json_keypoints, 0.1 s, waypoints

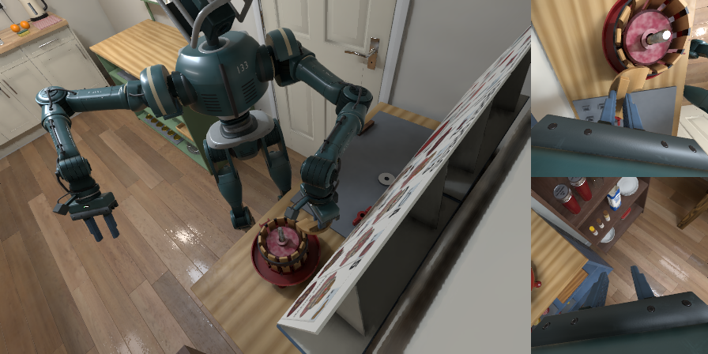R 407 -469 1060, 49 -6 -87, -13 -99 0, 40. L 569 124 1034, 0 0 -100, -99 -14 0, 13. Base. Camera 924 -15 1701, -64 5 -76, 26 95 -16
{"right": {"points": [348.0, -461.6, 1163.6, 411.2, -439.3, 1059.6, 403.4, -498.9, 1059.5]}, "left": {"points": [568.9, 124.1, 1154.4, 552.8, 122.0, 1034.3, 585.4, 126.5, 1034.4]}, "base": [0.0, 0.0, 0.000]}

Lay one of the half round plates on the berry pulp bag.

{"right": {"points": [347.7, -461.8, 1163.3, 411.6, -439.0, 1059.7, 403.6, -499.4, 1059.5]}, "left": {"points": [599.9, 68.7, 1152.8, 590.8, 66.7, 1032.7, 610.3, 71.4, 1032.8]}, "base": [-0.1, 0.2, 0.000]}
